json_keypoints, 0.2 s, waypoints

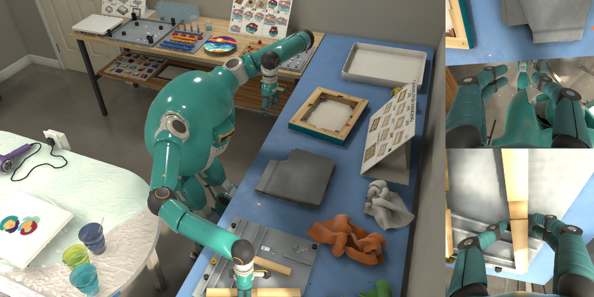R 539 -525 829, 0 0 -100, 50 -87 0, 42, tips 0 -30 146, 12 29 147, -12 29 147. L 293 137 1052, 0 1 -100, -1 -100 -1, 40, tips 0 29 146, 12 -28 147, -12 -28 147. Base. Camera 872 -1050 2027, -43 61 -67, 85 53 -7
{"right": {"points": [538.9, -524.6, 948.5, 523.6, -498.1, 828.5, 554.4, -551.7, 828.6], "thumb": [0.0, -30.2, 145.7], "index": [11.5, 28.6, 146.5], "middle": [-11.5, 28.7, 146.7]}, "left": {"points": [292.8, 136.7, 1172.2, 293.2, 107.6, 1052.0, 293.6, 167.4, 1052.4], "thumb": [0.0, 29.1, 145.7], "index": [11.5, -27.9, 146.6], "middle": [-11.5, -27.9, 146.6]}, "base": [0.0, 0.0, 0.000]}

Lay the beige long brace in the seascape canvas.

{"right": {"points": [538.8, -524.9, 948.7, 524.0, -499.2, 828.6, 553.9, -551.2, 828.7], "thumb": [0.0, -27.8, 145.7], "index": [11.5, 26.2, 146.5], "middle": [-11.5, 26.3, 146.7]}, "left": {"points": [292.8, 136.7, 1172.2, 293.2, 107.3, 1052.0, 293.6, 167.7, 1052.4], "thumb": [0.0, 29.0, 145.7], "index": [11.5, -27.6, 147.0], "middle": [-11.5, -27.6, 147.0]}, "base": [0.0, 0.1, 0.000]}
